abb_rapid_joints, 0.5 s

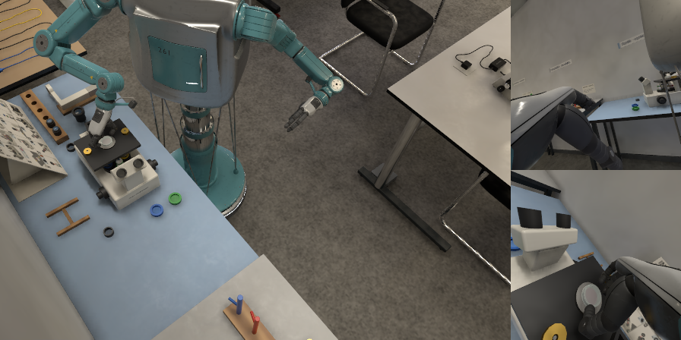R joints 31 49 -67 132 8 -94 89, 349 -205 175, -3 2 -100, 95 -31 -3, 30, tips 16 16 107, 16 78 108, 6 44 74. L joints -46 4 59 82 124 -94 -88, 45 399 150, 46 -58 -67, -83 -1 -55, 96, tips 15 12 123, 21 -106 124, 4 -106 125. Torso joints 422. Base. Camera 1142 481 1471, -54 -10 -84, -26 96 6
T_ROB_R: MoveAbsJ [30.6,49.2,-67.0,132.3,8.3,-93.5,89.0], vmax, fine, tool0;
T_ROB_R: g_MoveTo 29.7;
T_ROB_R: Set_thumb [16.1,16.2,107.0];
T_ROB_R: Set_index [15.9,78.0,107.8];
T_ROB_R: Set_middle [5.8,43.7,73.6];
T_ROB_L: MoveAbsJ [-46.3,4.0,59.0,81.9,123.5,-93.8,-87.7], vmax, fine, tool0;
T_ROB_L: g_MoveTo 96.0;
T_ROB_L: Set_thumb [15.2,12.0,123.1];
T_ROB_L: Set_index [21.2,-105.7,124.2];
T_ROB_L: Set_middle [4.1,-106.2,125.3];
Set_torso [421.9];
Set_base [0.0,0.0,0.0];

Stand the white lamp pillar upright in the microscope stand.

T_ROB_R: MoveAbsJ [36.8,54.1,-58.5,130.0,22.8,-98.5,89.0], vmax, fine, tool0;
T_ROB_R: g_MoveTo 30.2;
T_ROB_R: Set_thumb [15.2,16.2,107.4];
T_ROB_R: Set_index [15.8,78.2,107.8];
T_ROB_R: Set_middle [5.8,43.7,73.7];
T_ROB_L: MoveAbsJ [-46.4,4.0,59.1,82.1,123.6,-93.7,-87.6], vmax, fine, tool0;
Set_torso [421.0];
Set_base [0.0,0.1,0.0];
